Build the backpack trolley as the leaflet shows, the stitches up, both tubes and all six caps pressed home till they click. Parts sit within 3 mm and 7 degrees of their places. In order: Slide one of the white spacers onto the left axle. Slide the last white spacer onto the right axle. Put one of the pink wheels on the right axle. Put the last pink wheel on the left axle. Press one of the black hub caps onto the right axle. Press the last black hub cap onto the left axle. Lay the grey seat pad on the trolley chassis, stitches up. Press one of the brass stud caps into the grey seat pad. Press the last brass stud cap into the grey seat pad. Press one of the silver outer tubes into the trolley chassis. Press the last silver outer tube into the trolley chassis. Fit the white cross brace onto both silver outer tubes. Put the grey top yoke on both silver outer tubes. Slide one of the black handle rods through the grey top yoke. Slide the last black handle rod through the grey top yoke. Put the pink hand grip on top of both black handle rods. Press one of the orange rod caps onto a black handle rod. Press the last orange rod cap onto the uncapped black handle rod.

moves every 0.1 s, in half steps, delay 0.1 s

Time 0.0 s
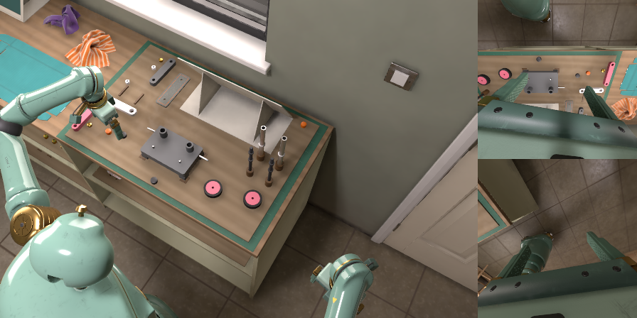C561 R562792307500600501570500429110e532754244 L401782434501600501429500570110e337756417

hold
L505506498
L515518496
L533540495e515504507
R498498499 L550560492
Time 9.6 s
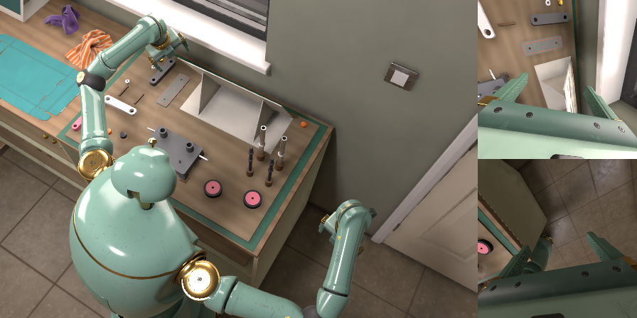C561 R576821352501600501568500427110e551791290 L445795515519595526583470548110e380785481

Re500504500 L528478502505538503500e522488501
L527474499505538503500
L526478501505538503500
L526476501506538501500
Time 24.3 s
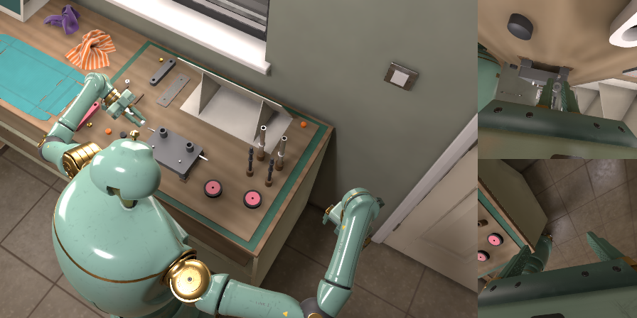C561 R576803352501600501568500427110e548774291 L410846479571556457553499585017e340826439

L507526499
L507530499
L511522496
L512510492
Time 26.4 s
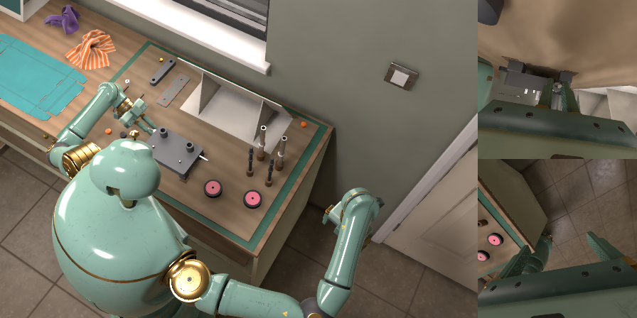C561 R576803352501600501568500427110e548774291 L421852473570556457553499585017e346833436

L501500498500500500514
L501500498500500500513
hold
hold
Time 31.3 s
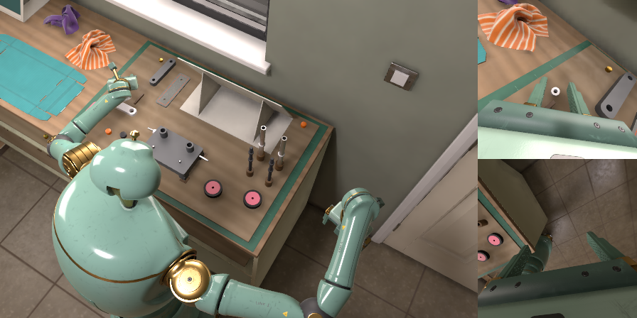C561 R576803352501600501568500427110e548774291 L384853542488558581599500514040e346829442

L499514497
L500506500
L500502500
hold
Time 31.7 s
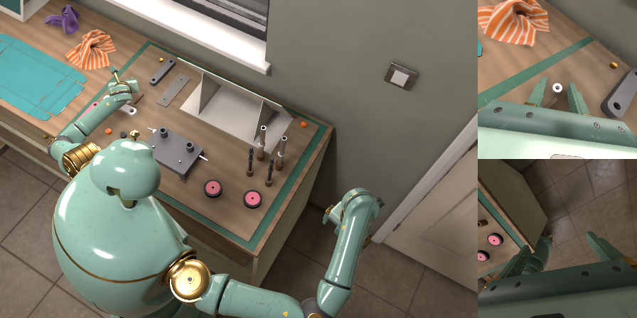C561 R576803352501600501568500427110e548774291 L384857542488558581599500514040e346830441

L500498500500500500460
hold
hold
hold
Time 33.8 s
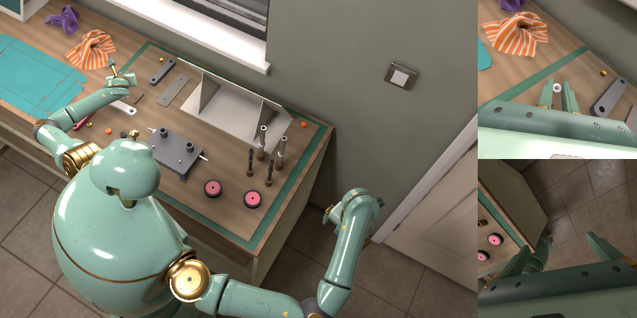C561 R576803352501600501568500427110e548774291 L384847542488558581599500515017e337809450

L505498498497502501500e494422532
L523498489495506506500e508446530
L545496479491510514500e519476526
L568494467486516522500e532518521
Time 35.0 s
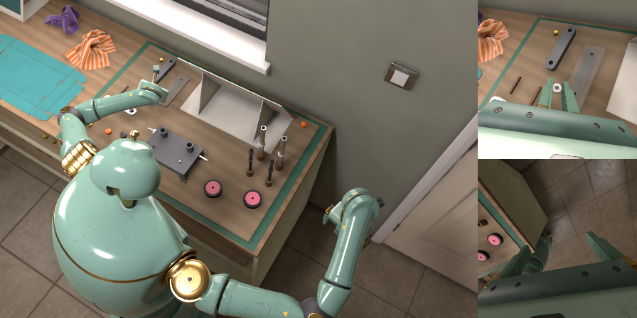C561 R576803352501600501568500427110e548774291 L423842518490572568587539471017e359815463

L569492432487530523500
L564494433488530521500
L561498434486532520500
L556500436488532521500
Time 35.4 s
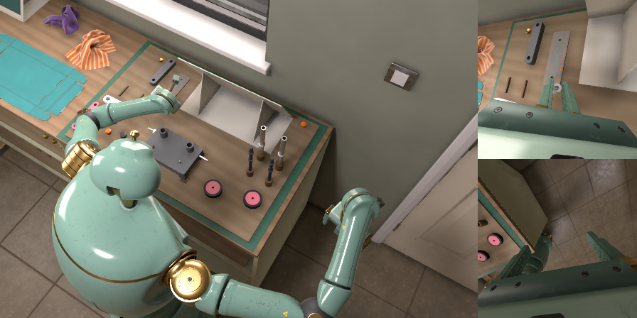C561 R576803352501600501568500427110e548774291 L435841506493576564573548451017e369820464

L556500436490532522500e552496515
L555498433492532523500e552474526
L557498429492532523500e556456532
L557496425490532522500e561440535
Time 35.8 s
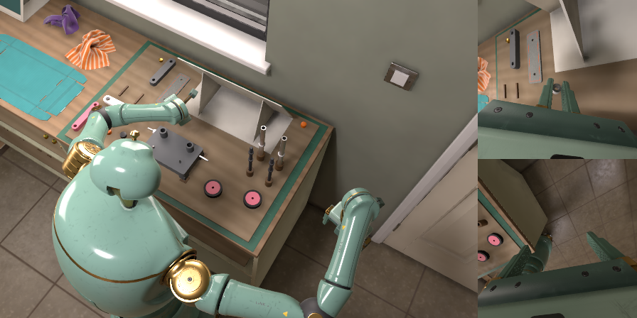C561 R576803352501600501568500427110e548774291 L449841490495580560548555431017e383817468

L556494422490532522500e569428536
L554492421490532522500e576422531
L552492420490530522500e583420521
L548488419489530524500e588418510
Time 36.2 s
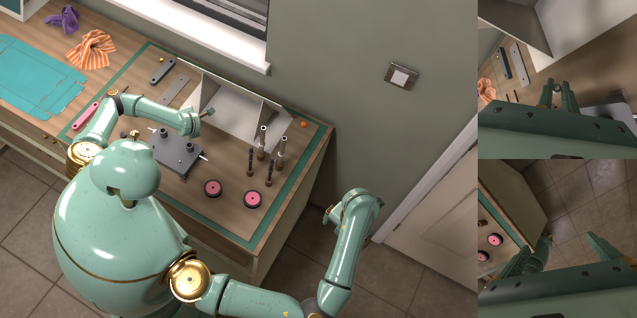C561 R576803352501600501568500427110e548774291 L461840474495582557521556420017e399801475

L542486418491530524500e590420500
L537486420490528526500e588424490
L531490424489526528500e584432481
L526494428489524528500e581438473
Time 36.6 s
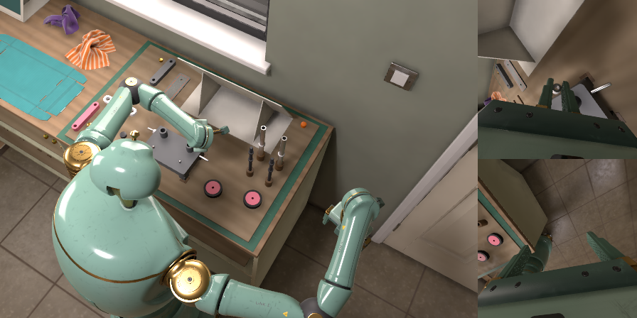C561 R576803352501600501568500427110e548774291 L470837458491584553493553415017e417786473

L522500433490524531500e574450468
L519506440489522533500e567470465
L517510448489518533500e561480462
L516518455489516533500e560490460
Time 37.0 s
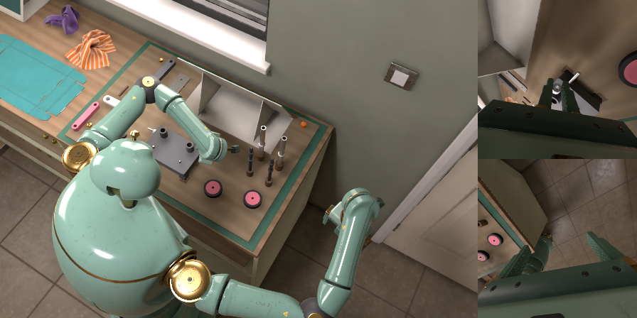C561 R576803352501600501568500427110e548774291 L474839446479584550468542415017e432778466

L518526462489516534500e554502459
L518532471489514534500e550512459
L516532479488512530500e542514462
L511524485493508521500
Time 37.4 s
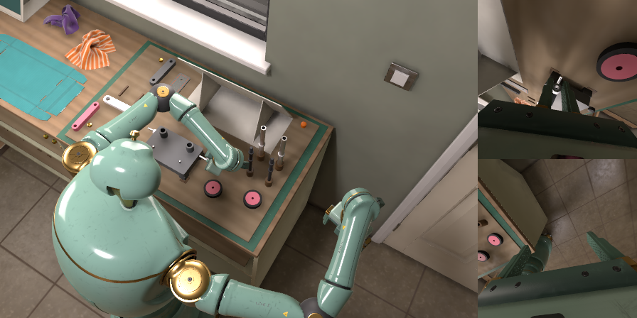C561 R576803352501600501568500427110e548774291 L478844440465581546453527416017e441778459

L507514490495504511500
L503506495497502505500
hold
hold
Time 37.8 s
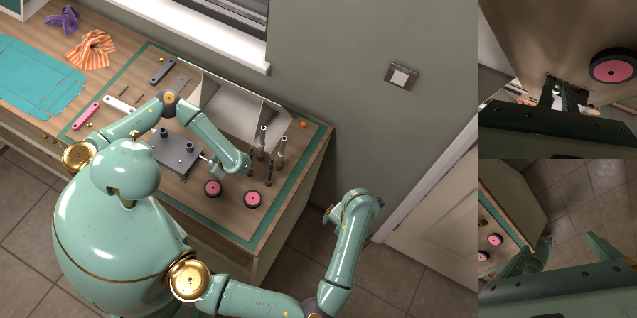C561 R576803352501600501568500427110e548774291 L479847438459580545448520417017e446781455

L497506503
L493514506
L491524509
L490526513501500498500
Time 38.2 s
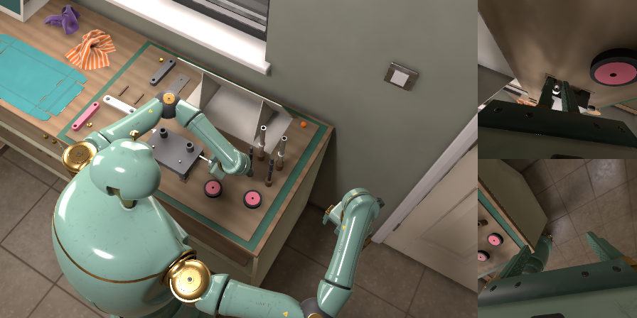C561 R576803352501600501568500427110e548774291 L479849439460580545448520417017e445782455

L485520513
L484508510
L488502508
L491498505
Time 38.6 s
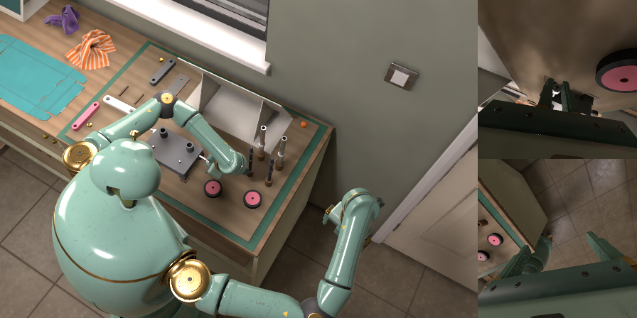C561 R576803352501600501568500427110e548774291 L476853441460580545448521417017e442785458

hold
hold
hold
L494498504
L488498508
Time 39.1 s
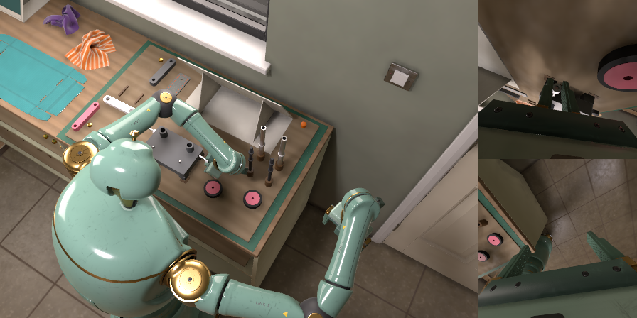C561 R576803352501600501568500427110e548774291 L475852442460580545448521417017e441785458

L478498514
L473498516
L475498515
L479498512
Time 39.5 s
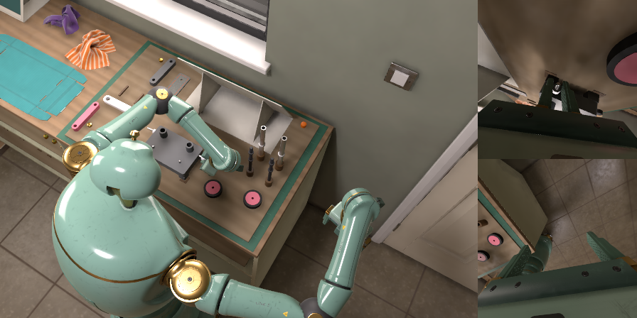C561 R576803352501600501568500427110e548774291 L470852445460580545449521417017e437785462

L485498509
L489498506
hold
hold
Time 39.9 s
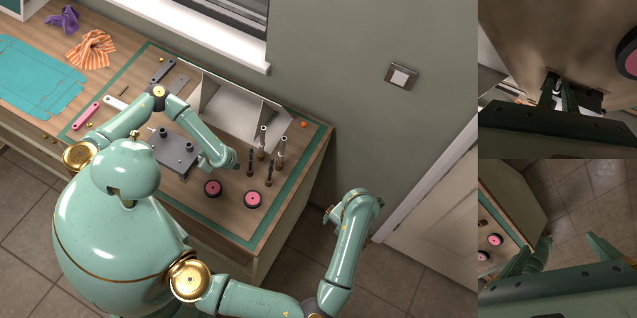C561 R577803352501600501568500427110e548774291 L469852446460580545448521417017e435784463

hold
L496500500502500501515
L496500500502500501513
hold
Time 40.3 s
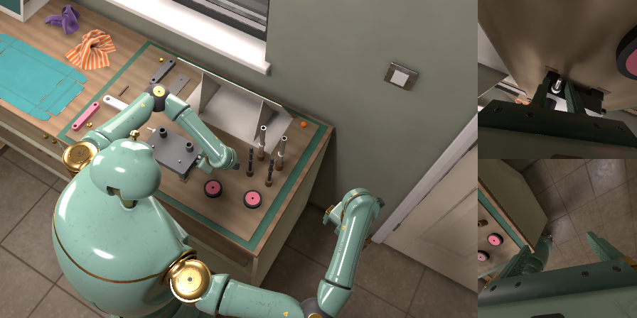C561 R576803352501600501568500427110e548774291 L468852446460580545448522417031e435784463

hold
R497498501502500501484 L500498500
R486498507506500507500 L505486494
R474498514511500514500e498504495 L513474486
R458498525519500522500 L515456487
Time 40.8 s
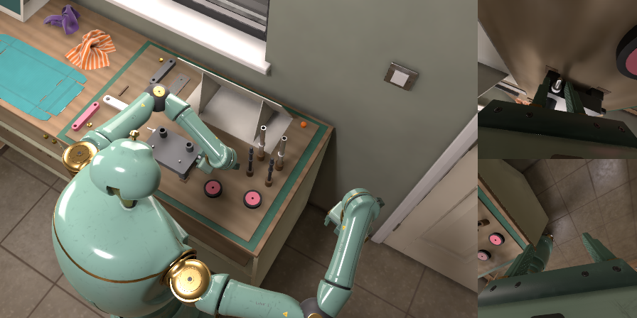C561 R575803353497600503568504427094e547774291 L469851445460580546448522417030e437782462

R448496531524498524500 L513444500
R444498536526492525500 L503438532e483444512
R445498538526484521500 L490438566e459446527
R446498537525470514500 L481438588e442452535
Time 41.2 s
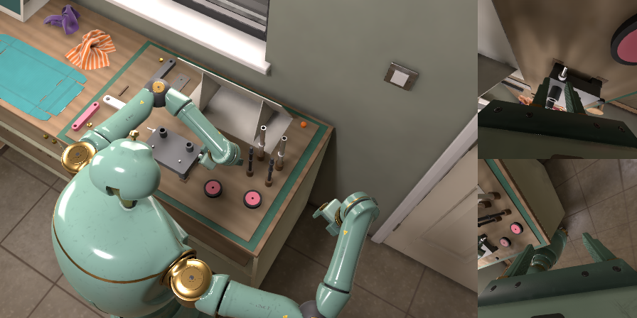C561 R564802360480596519568527432094e547780290 L471839449460580546448522417030e434771464

R446496532522458504500 L481438595e443452529
R449498529523444493500 L481438595e439458527
R451498530524434487500 L482440593e443468522
R451498530524428482500 L484448583e452478518
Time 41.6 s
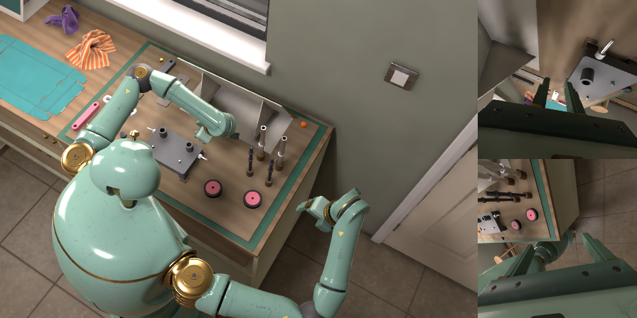C561 R553802366472592526586536464094e548782291 L467827468460580545448521417030e421763470

R451498530523424480500 L485456570500500500500e462478511
R452498528523424480500 L488468550e475484506
R451498530523424480500 L491478533e483488503
R451502530523426480500 L495490515
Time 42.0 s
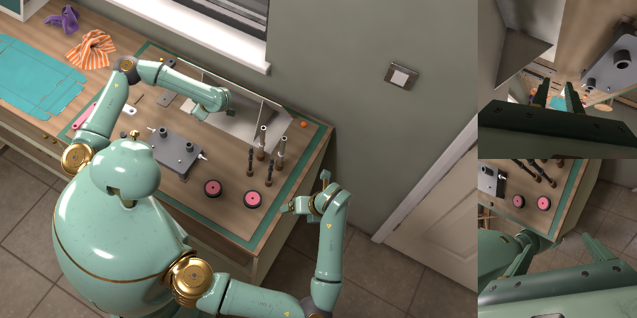C561 R543802373471592526595524520094e549782296 L464818481460580545448521417030e415760472

R452504528524426480500
R454508527524426480500
R455512526524424480500
R457516526523424480500
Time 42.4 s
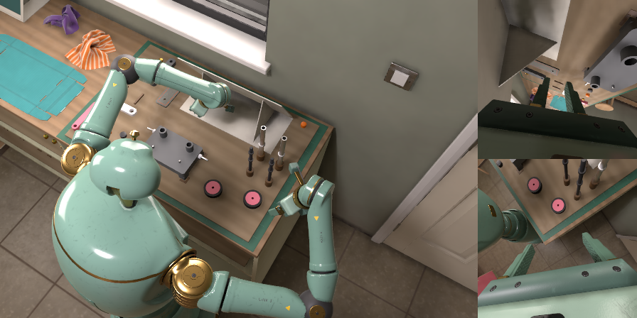C561 R535803378471592526576506564094e549783299 L464818483460580545448521417030e415759472

R457522526523426478500
R459528527525426479500
R460530525524424480500
R462532524523424480500
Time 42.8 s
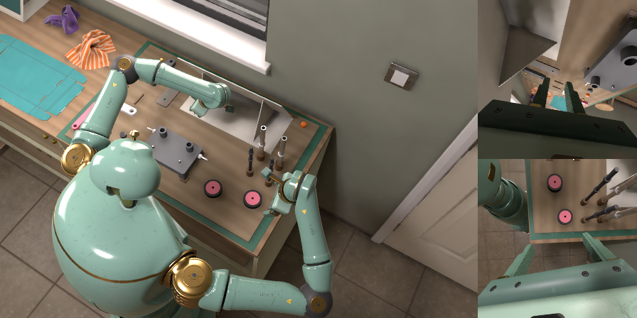C561 R525809385470592526524481595094e550785305 L464818483460580545448521417030e415759472

R460532525523424478500
R460532525525426479500
R460532524524426480500
R462532524523426480500
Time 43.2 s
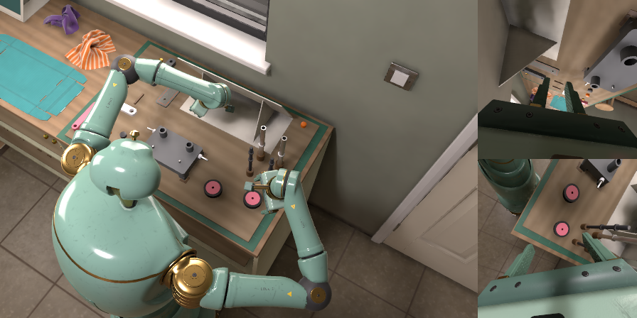C561 R517816390471592525467465588094e550788310 L464818483460580545448521417030e415759472

R462530524523426480500
R460530524525426479500
R460530524525424479500
R459530523523424478500
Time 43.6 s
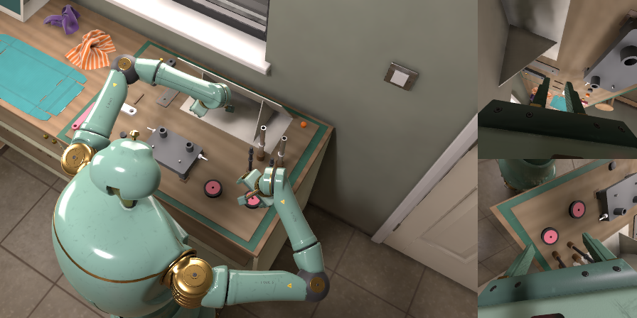C561 R509823395471592525423462551094e550790317 L464818483460580545448521417030e415759472

R460530524523424480500
R460530525524426480500
R460530525524426480500
R461532526525424479500
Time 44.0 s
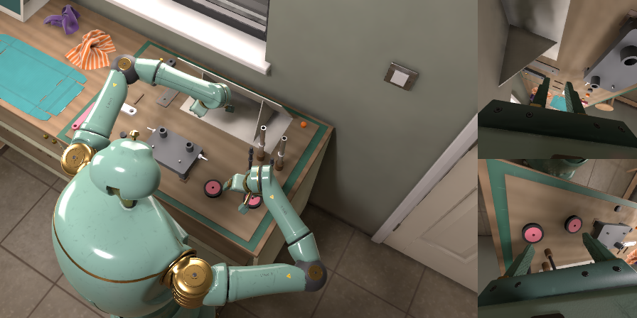C561 R501829401471593525404471496094e549791324 L464818483460580545448521417030e415759472

R463532527525426479500
R462532524524432482500
R460530524524440487500
R459530527526452496500
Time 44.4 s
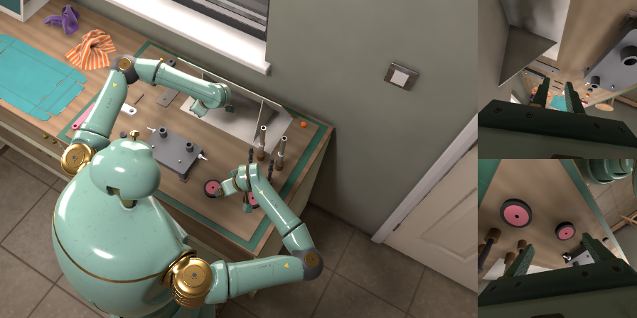C561 R493836406471592526417489445094e547793331 L464818483460580545448521417030e415759472

R458528529529464504500
R455528530529480513500
R456528528528492521500
R459524527524498524500
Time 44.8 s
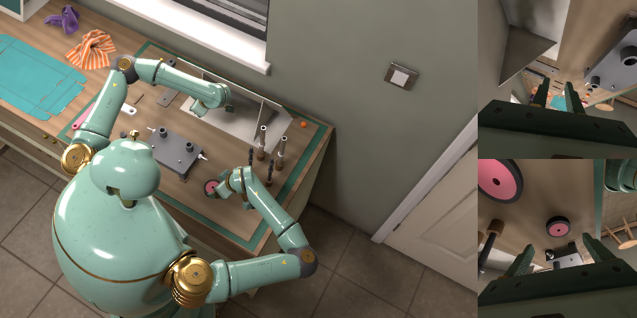C561 R483842413460585536432499426094e544803331 L464818483460580545448521417030e415759472

R465520524522500523500
R475512515516502518500
R485506509510502511500
hold
